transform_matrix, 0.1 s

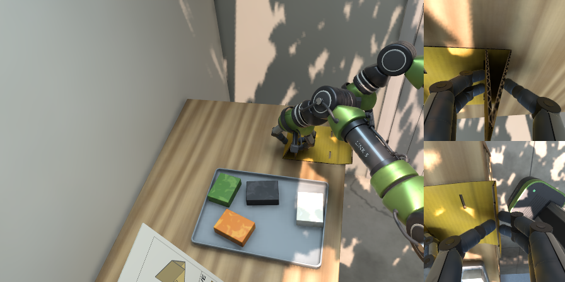R 549 -109 37, -8 15 -99, -86 -52 -1, 2, tips 0 -6 141, 12 13 146, -12 13 145. L 658 4 26, 25 -18 -95, 85 51 12, 23, tips 0 20 144, 12 -20 145, -12 -19 145. Base. Camera 219 551 774, 59 -38 -71, -67 -73 -16
right matrix: 0.512 -0.855 -0.080 0.549 -0.842 -0.518 0.152 -0.109 -0.172 -0.011 -0.985 0.037; gripper: 0.002; thumb: 0.000 -0.006 0.141; index: 0.012 0.013 0.146; middle: -0.012 0.013 0.145
left matrix: -0.466 0.849 0.249 0.658 0.838 0.514 -0.184 0.004 -0.285 0.123 -0.951 0.026; gripper: 0.023; thumb: 0.000 0.020 0.144; index: 0.012 -0.020 0.145; middle: -0.012 -0.019 0.145
base: 0.000 0.000 0.000

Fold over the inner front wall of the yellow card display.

right matrix: 0.541 -0.837 0.084 0.552 -0.824 -0.506 0.256 -0.108 -0.171 -0.207 -0.963 0.026; gripper: 0.026; thumb: 0.000 -0.025 0.143; index: 0.012 0.027 0.146; middle: -0.012 0.028 0.145
left matrix: -0.469 0.851 0.234 0.655 0.840 0.512 -0.179 0.004 -0.273 0.113 -0.955 0.012; gripper: 0.008; thumb: 0.000 0.000 0.136; index: 0.012 -0.004 0.140; middle: -0.012 -0.005 0.141
